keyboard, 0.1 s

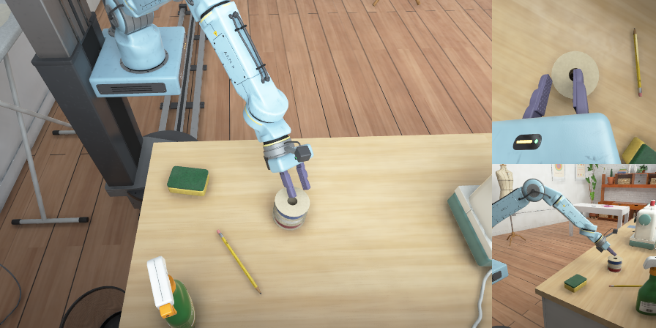R 102 609 393, 33 67 -67, -77 -23 -60, 36. Camera 1501, 0 79 61, 100 1 0

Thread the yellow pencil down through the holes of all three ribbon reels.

> a15 r6 s11 i1 l1 x8
